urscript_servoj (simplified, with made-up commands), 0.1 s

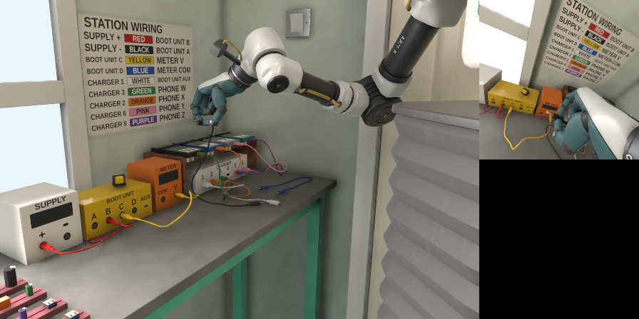R joints -8 43 125 0 -86 82, 413 -443 229, 30 -3 -95, 49 -85 18, 0, tips 17 35 106, 19 56 107, 6 45 65, -10 42 58, -21 41 53. Torso joints 433. Base. Camera 494 458 361, -18 -96 -23, -98 18 0
servoj([-0.1425, 0.7557, 2.1760, -0.0050, -1.4996, 1.4300])
rq_move(254)
set_thumb([0.017, 0.035, 0.106])
set_index([0.019, 0.056, 0.107])
set_middle([0.006, 0.045, 0.065])
set_ring([-0.010, 0.042, 0.058])
set_little([-0.021, 0.041, 0.053])
set_torso([0.433])
set_base([0.000, 0.000, 0.0000])

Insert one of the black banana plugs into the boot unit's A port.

servoj([-0.0636, 0.6425, 2.1535, -0.1287, -1.4907, 1.5961])
rq_move(255)
set_thumb([0.017, 0.038, 0.105])
set_index([0.020, 0.053, 0.106])
set_middle([0.006, 0.045, 0.064])
set_base([0.000, 0.000, 0.0001])
